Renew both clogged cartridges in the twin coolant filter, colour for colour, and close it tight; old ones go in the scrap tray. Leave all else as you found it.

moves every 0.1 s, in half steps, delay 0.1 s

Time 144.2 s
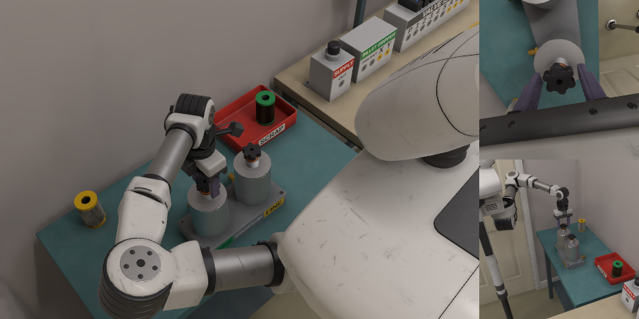C551 R471722413500600501566501425054e458652325

R500500500500500500460
R500500500500500500460
R500500500500500500460
R500500500500500500460
R500500500500500500490
R500500500500500500490
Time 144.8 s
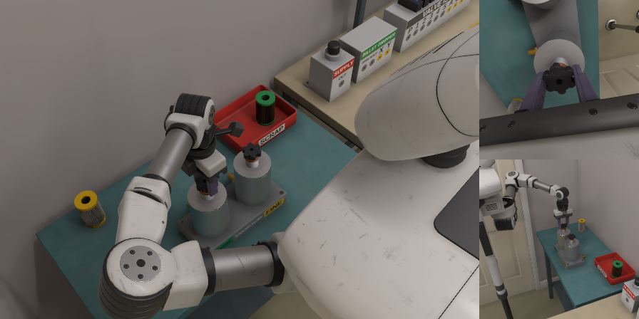C551 R471722413500600501566500425040e458652325

R500500500500524500490
R500500500500566500500
R500500500500602500500
R500500500500614500500
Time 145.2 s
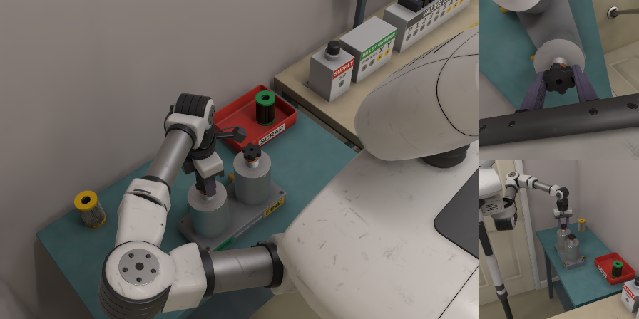C551 R471722413500600501542500409040e458654325

R500500500500616500500
R500500500500616500500
R499500502500616500500e489540501
R499500502500616500500
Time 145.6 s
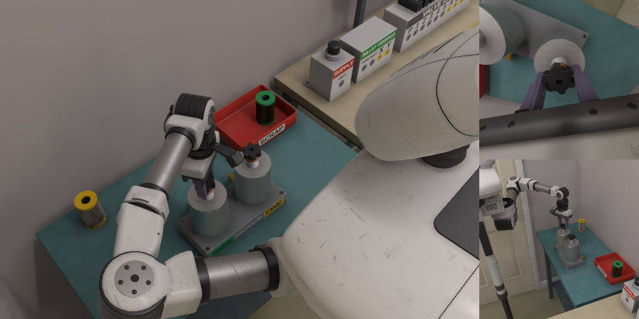C551 R471722413501600500463500407040e456661324

R499500502500616500500
R499500502500614500500
R499500502500614500500
R500500503500616500500
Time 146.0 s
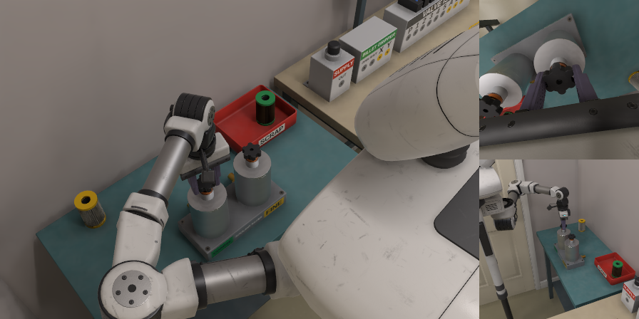C551 R471722413501600500408500461040e454668325

R500500503500616500500
R502500501500616500500
R502500501500616500500e495532506
R502500501500616500500
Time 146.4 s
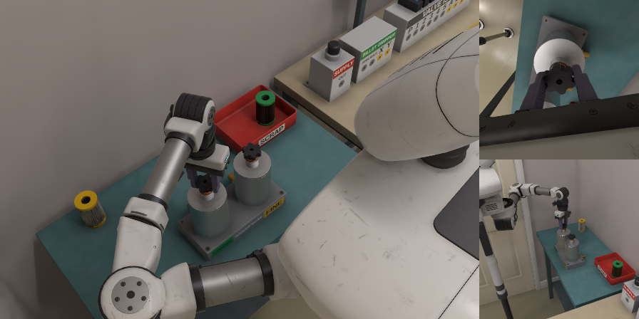C551 R471722413500600499408500540040e453673325

R502500501500616500500
R502500501500616500500e501488498
R502500501500616500500
R502500501500616500500
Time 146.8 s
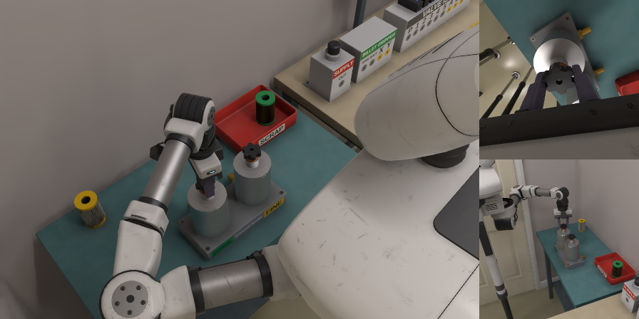C551 R471722413500600499465500594040e452677326

R502500501500616500500
R502500501500616500500e500500500
R503500500500616500500e503482497
R503500500500616500500
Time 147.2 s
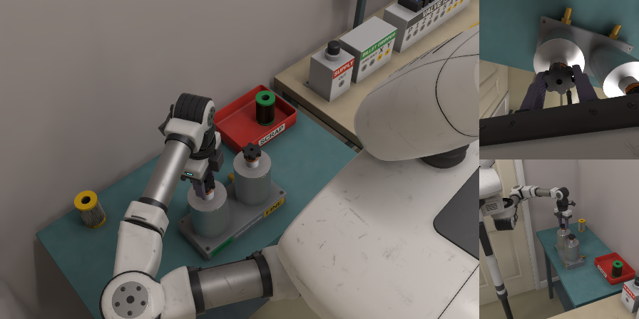C551 R471722414499600500544500590040e452677326

R503500500500616500500
R503500500500616500500
R501500498500592500500
R501500498500548500500
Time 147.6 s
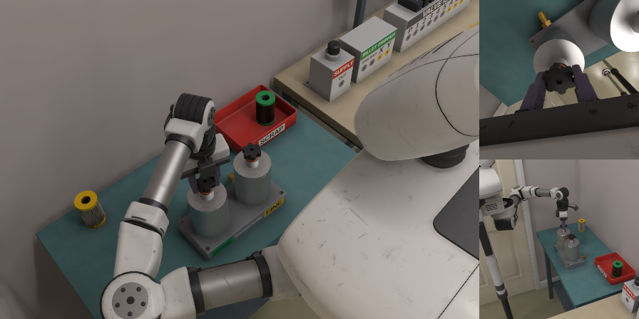C551 R471722414499600500595500532040e452678326

R501500498500514500500
hold
hold
R501500498500500500515
R501500498500500500514
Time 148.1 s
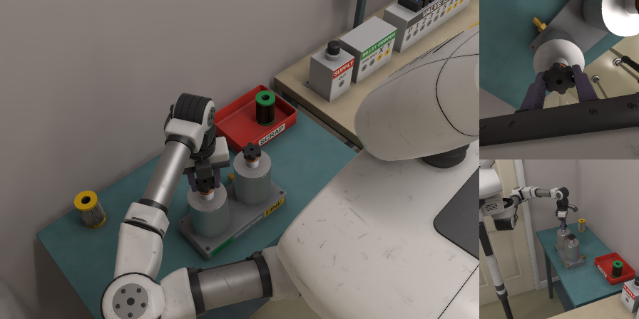C551 R471722414499600500598500520040e452679326

hold
hold
hold
hold
R500500500500476500500
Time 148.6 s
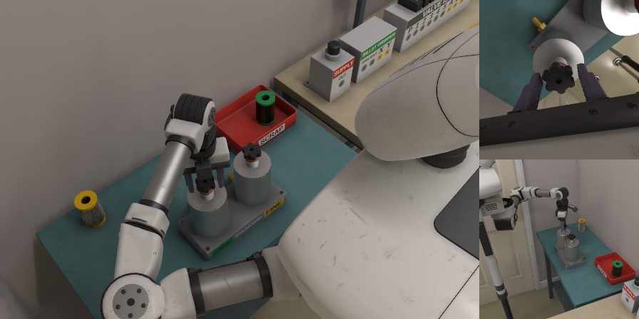C551 R471722413499600500598500519054e452679326

R500500500500432500500
R500500500500398500500
R500500500500386500500
R500500500500386500500
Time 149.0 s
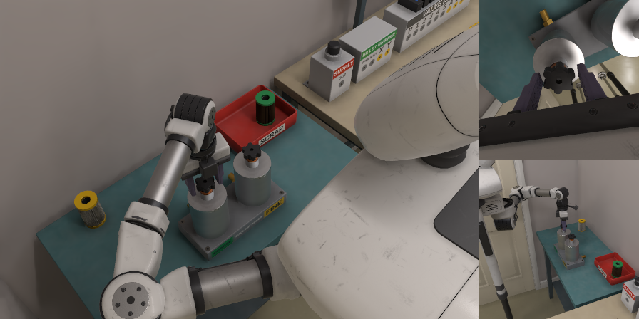C551 R471722413499600500588501547054e452677326

R500500500500384500500
R500500500501384498500
R500500500501384498500
R500500500500384500500
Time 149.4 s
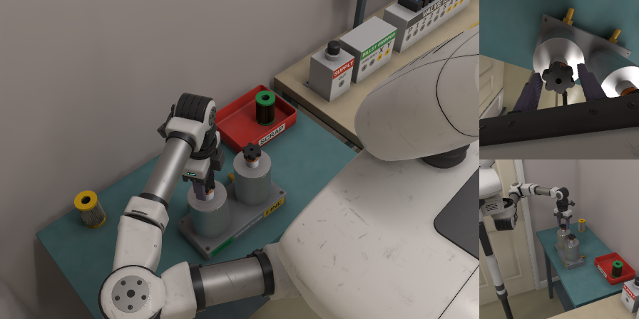C551 R471722414499600500527501596054e453672325

R500500500500384500500
R500500500500386500500
R500500500500386500500
R500500500500384500500
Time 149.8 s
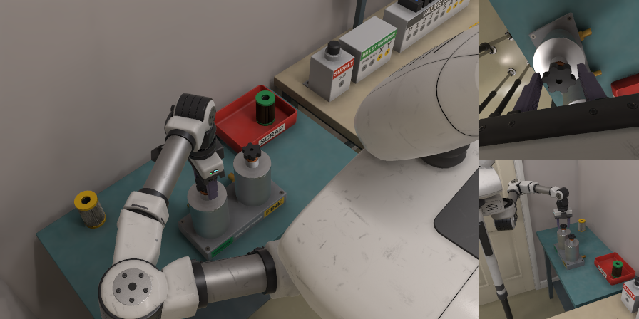C551 R471722414500600500441500581054e454666325

R500500500500384500500
R500500500500384500500
R500500500500386500500
R500500500500386500500
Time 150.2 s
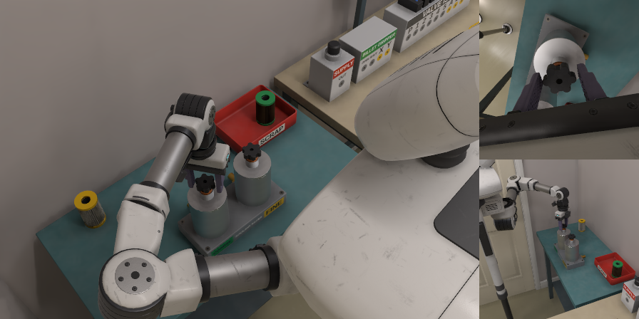C551 R471722414500600499401500513054e456659325

R500498500502384501500
R500498500502384501500e501500496
R500500500500384500500
R500502500501386498500e498506499
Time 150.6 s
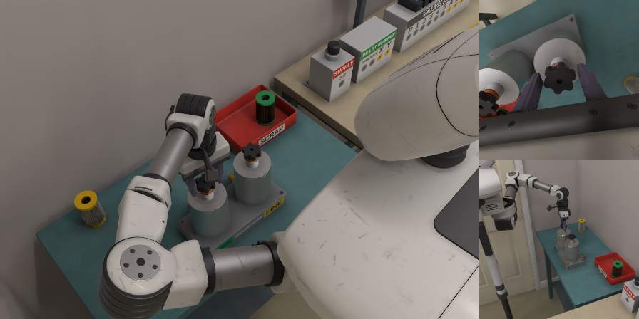C551 R471722413500600500422500438054e458653325

R500500500500384500500e498504499
R500500500500384500500e500502500
R500500500500384500500e497510500
R500500500500386500500e500500500
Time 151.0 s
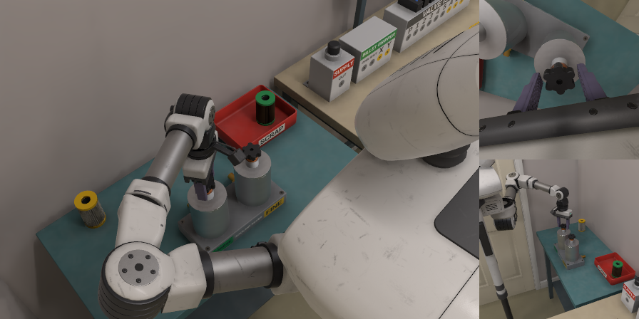C551 R471722413500600501491501400054e458654325

R500500500500386500500
R498500499500408500500
R500500500500450500500
hold
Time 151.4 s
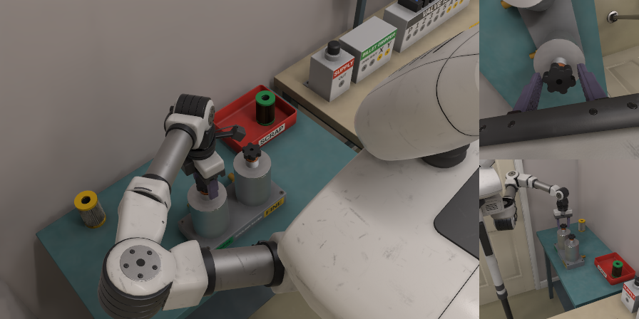C551 R471722413500600501556500417054e459651325

hold
hold
R500498500500502500460
R500498500500500500460
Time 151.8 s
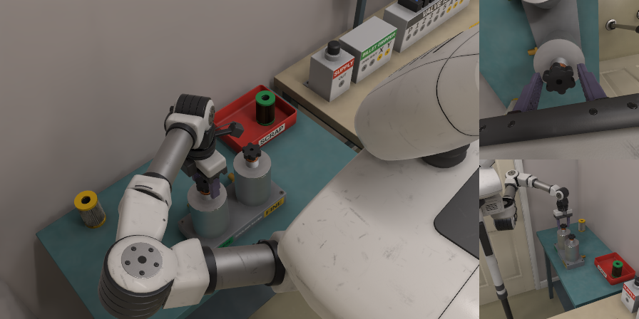C551 R471722413500600501566500425054e459651325

R500500500500500500460
hold
R500500500500500500460
R500500500500500500490
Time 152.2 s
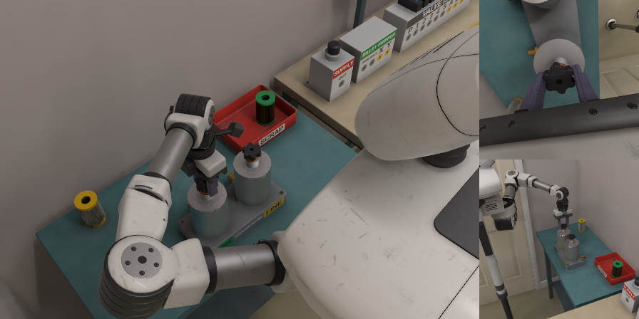C551 R471722413500600501566500425041e459650325

R500500500500508500490
R500500500500546500490
R500500500500586500500e488534498
R500500500500610500500
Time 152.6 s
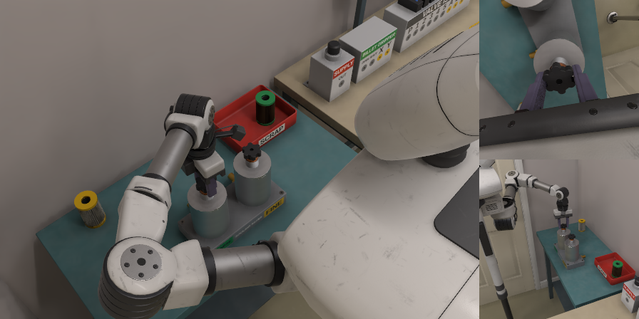C551 R471722413500600501550500413040e459651325

R500500500500614500500
R500500500500616500500
R500500500500616500500
R500500500500616500500e489542501
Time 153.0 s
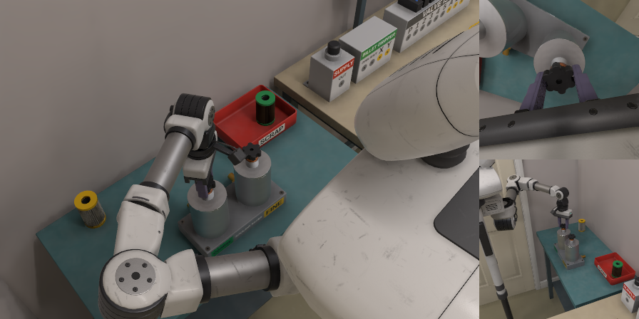C551 R471722413500600500473500404040e456659324

R500500500500614500500
R500500500500616500500
R500500500500616500500
R500500500500616500500
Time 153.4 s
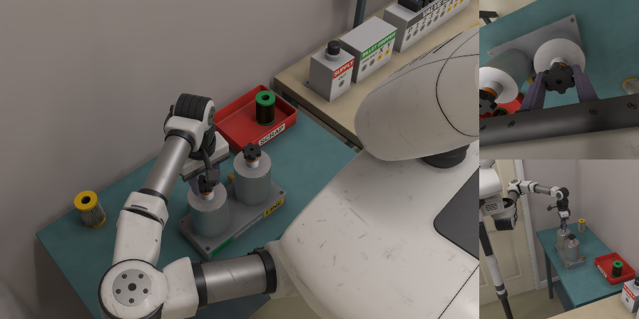C551 R471722413501600500412500453040e454667325

R500500500500616500500
R500500500500616500500
R500500500500616500500
R500500500500614500500
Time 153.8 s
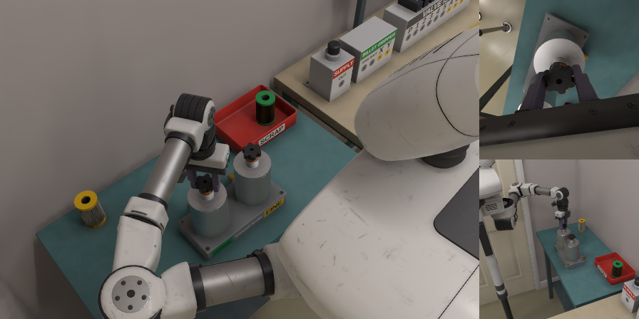C551 R471722413500600500402500521040e453672325

R502502501500614500500
R502502501500616500500
R502502501500616500500e499506502
R500502500500616500500e501494498
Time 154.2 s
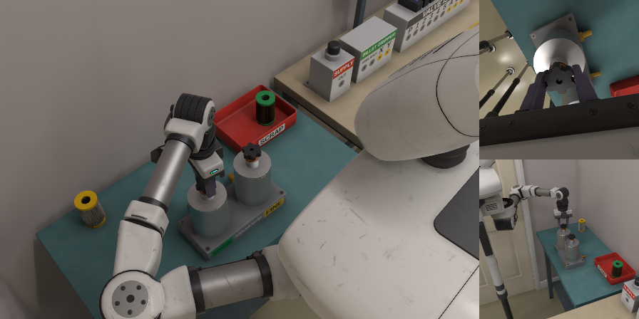C551 R471722414500600499456500590040e452676326

R500502500500616500500
R500502500500616500500
R502502501500616500500e499508502
R502502501500616500500e503480497
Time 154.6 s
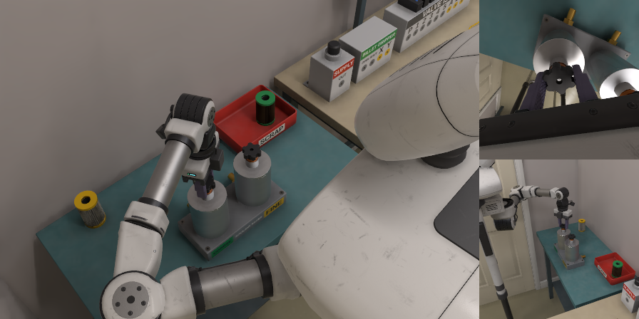C551 R471722414500600500534500594040e452677326

R500500500500616500500
R501502498500616500500
R501502498500608500500
R501500498500570500500
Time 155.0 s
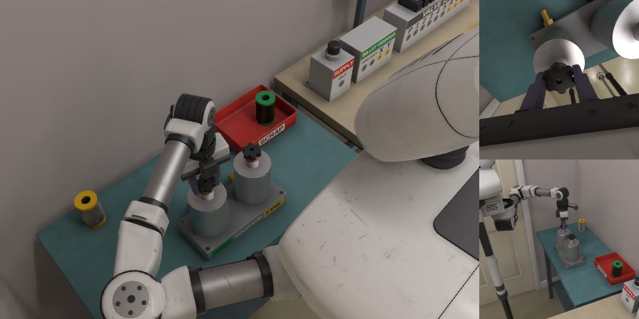C551 R471722414499600500592500540040e453677326

R500500500500530500500
hold
hold
R500500500500500500514
hold
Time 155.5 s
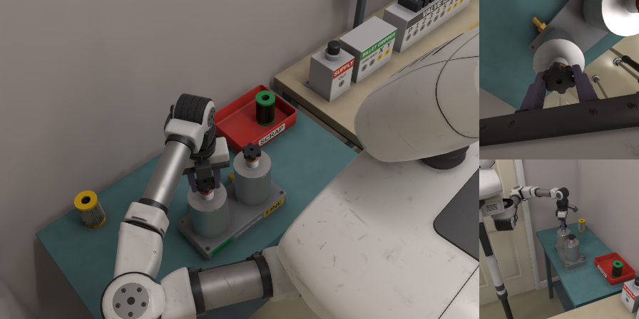C551 R471722413500600500598500519040e452678326

hold
hold
R500500500500492500500
R500500500500454500500
